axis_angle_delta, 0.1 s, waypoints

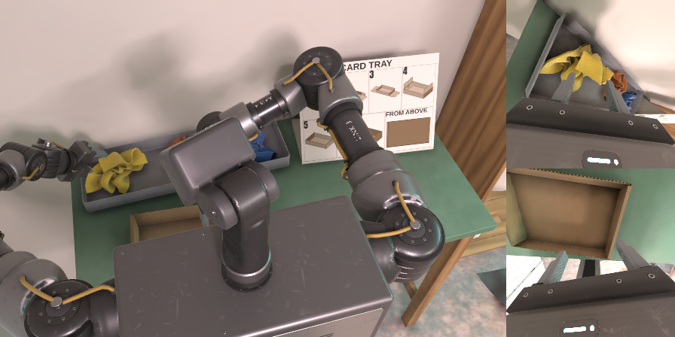R 409 -16 172, 0 5 -100, 27 -96 -5, 90. L 703 294 129, 50 -41 -76, 23 -79 57, 54. Base. Camera -244 54 1203, 59 -14 -79, -25 -97 -2

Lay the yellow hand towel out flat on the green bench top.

right position: -0.1 -0.1 0.0; rotation: -0.53 -0.83 0.16 0.3
left position: 0.2 0.3 -0.3; rotation: -0.93 0.26 0.26 5.7
base: 0.0 0.0 0.0
